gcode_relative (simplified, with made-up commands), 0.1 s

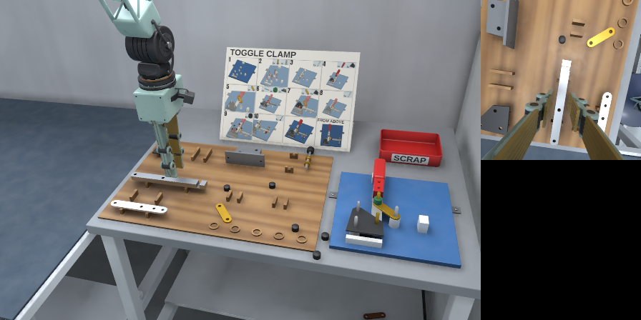R 542 -473 79, -1 -1 -100, -85 52 0, 34. Base. Camera -472 -406 744, 81 -20 -55, -28 -96 -6

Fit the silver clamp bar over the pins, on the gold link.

G91 G1 X3.8 Y7.0 Z-3.0
